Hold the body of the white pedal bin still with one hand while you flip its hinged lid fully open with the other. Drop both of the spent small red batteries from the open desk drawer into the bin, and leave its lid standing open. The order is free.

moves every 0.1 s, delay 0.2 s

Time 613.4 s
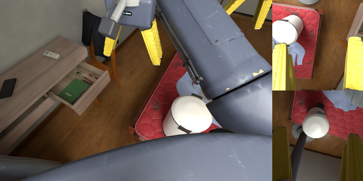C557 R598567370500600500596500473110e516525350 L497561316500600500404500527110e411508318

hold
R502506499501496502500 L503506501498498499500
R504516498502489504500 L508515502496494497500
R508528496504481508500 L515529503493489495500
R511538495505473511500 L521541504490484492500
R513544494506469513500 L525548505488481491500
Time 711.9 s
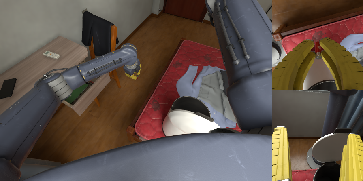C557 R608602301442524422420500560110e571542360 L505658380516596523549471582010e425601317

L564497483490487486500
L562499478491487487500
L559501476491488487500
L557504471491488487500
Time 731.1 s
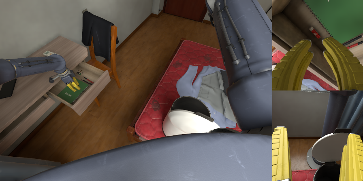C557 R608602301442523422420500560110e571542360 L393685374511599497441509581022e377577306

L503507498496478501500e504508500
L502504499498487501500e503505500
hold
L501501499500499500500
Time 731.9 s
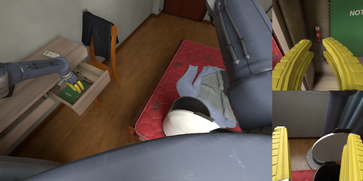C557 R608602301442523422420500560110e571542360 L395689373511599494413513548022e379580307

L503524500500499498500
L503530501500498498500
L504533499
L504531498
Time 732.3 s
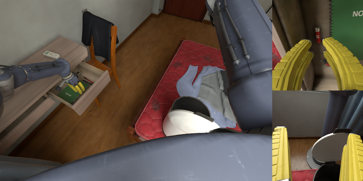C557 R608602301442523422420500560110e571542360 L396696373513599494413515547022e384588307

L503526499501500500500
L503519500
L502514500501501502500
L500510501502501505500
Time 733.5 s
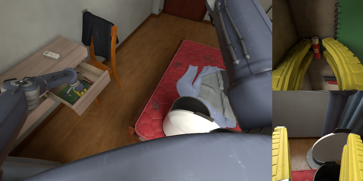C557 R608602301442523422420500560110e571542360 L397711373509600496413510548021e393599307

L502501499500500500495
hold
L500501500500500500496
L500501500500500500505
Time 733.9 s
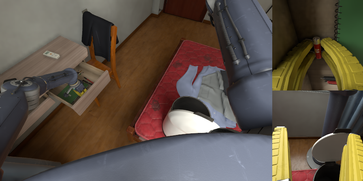C557 R608602301442523422420500560110e571542360 L397711373509600496413510548013e393599307

hold
hold
hold
hold
hold
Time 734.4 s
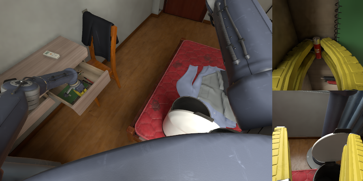C557 R608602301442523422420500560110e571542360 L397711373509600496413510548012e393599307

hold
L499492500e494489503
L497481500
L495467502499499499500
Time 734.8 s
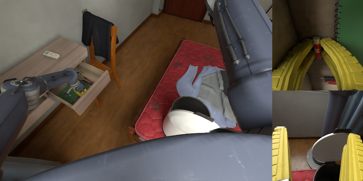C557 R608602301442523422420500560110e571542360 L397710372509600496413510548012e392598307

L494458501498499497500
L494454502499500496500
L494456502499500496500e477468497
L496466502e486475499
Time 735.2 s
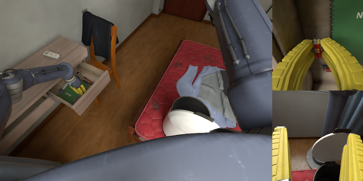C557 R608602301442523422420500560110e571542359 L396697373510599496413511547012e385588307

L498476501499500498500e492484499
L499488500499500498500e496493499
hold
hold
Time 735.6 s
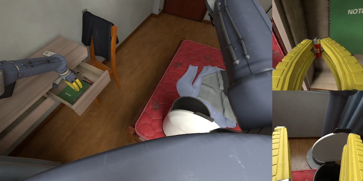C557 R608602301442523422420500560110e571542360 L394684374514599495413515547012e377577306

hold
L500489501
L503477501
L517470502502503499500
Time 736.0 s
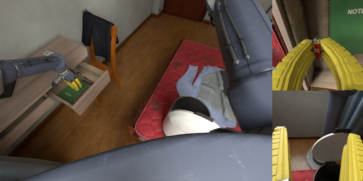C557 R608602301442523422420500560110e571542360 L394684374515599494413516547012e377577306

L536472501503506497500
L552481500503508496500e503483506
L561491499504509495500e511491510
L565497499505509495500e515497511
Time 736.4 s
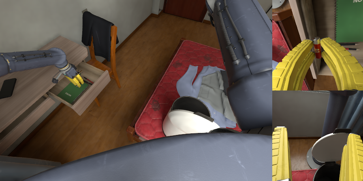C557 R608602301442523422420500560110e571542360 L404672374516599497416515552012e373569306

L566498499505509495500e517500512
L565497499505509495500e519501513
L565497499505510495500e522503513
L565497499505510495500e524504514
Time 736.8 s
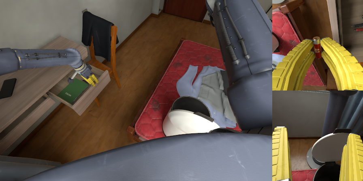C557 R608602301442523422420500560110e571542360 L434670374523597502426517565012e381566312

L565497499505509495500e526505514
L565497499505509495500e528505514
L565497499505509495500e530506513
L565497499505509495500e532507513
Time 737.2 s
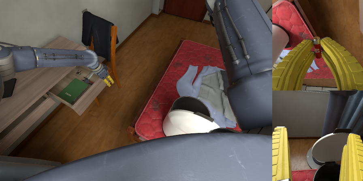C557 R608602301442524422420500560110e571542360 L461669374530595505437516576012e393568318

L565497499505509495500e534508512
L565497499505509495500e536509511
L565497499506509495500e537510510
L565497497506509495500e538510508
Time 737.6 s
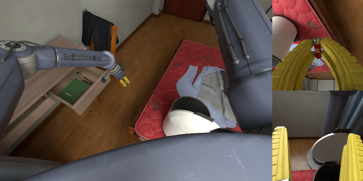C557 R608602301442524422420500560110e571542360 L485668373536593506447515584012e403570322

L564497496505509495500e539510507
L563498492505509495500e539510505
L562499490505509495500e538510503
L561499486505508495500
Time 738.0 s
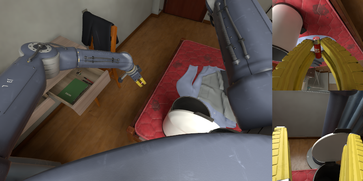C557 R608602301442523422420500560110e571542360 L516667371544589507462512592012e424575326

L558499482505508496500
L556499477505507496500
L554500474505507496500
L551502469504507496500e533504498
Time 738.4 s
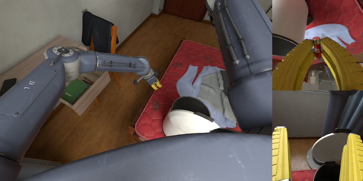C557 R608602301442524422420500560110e571542360 L541667364551586508473507596012e440579327

L547502466504507497500e530505497
L543502462503506497500e523515494
L540502459503505497500e519521491
L535503458502504497500e514527489
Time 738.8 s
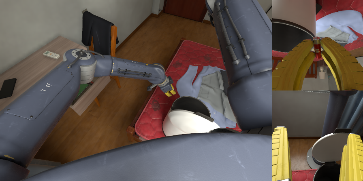C557 R608602301442523422420500560110e571542360 L559667352555583507482503598012e450581326

L529503459502504498500e513524489
L521503467502503498500e510516492
L514502476
L506501487
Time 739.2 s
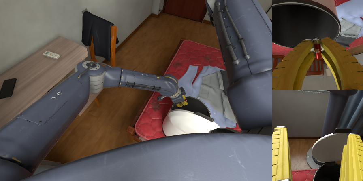C557 R608602301442523422420500560110e571542360 L573669334558581507488500599012e458592321

L502500496
hold
hold
L500500500500500500519
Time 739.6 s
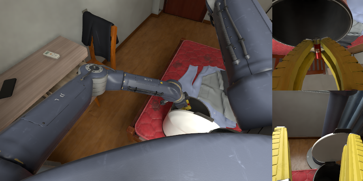C557 R608602301442523422420500560110e571542360 L575669331559581507489500599012e459593320

hold
hold
hold
hold
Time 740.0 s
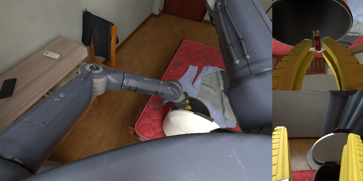C557 R608602301442523422420500560110e571542360 L575669331559581507489500599023e459593320

hold
L499499501
L496491504
L492481509500500500539
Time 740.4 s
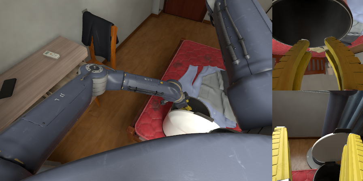C557 R608602301442523422420500560110e571542360 L575669331559581507489500599031e459593320

L487468516
L483459521
L482455522
L483458521
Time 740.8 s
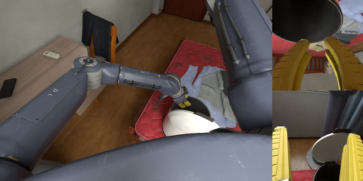C557 R608602301442523422420500560110e571542360 L571659335559581507489500599031e455587323

L487467516
L491477511
L495489505
L498496503
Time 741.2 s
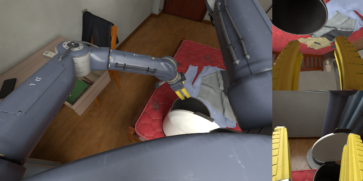C557 R608602301442523422420500560110e571542360 L564642343559581507489500599071e447572328

hold
hold
hold
hold
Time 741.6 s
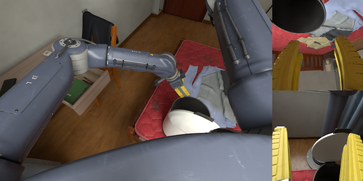C557 R608602301442523422420500560110e571542360 L564641344559581507489500599071e446572328

hold
hold
hold
hold
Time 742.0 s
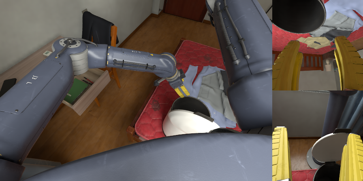C557 R608602301442523422420500560110e571542360 L564641344559581507489500599071e446572328

hold
hold
hold
hold
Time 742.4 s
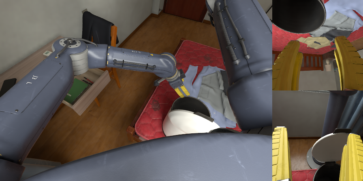C557 R608602301442523422420500560110e571542360 L564641344559581507489500599071e446572328

done
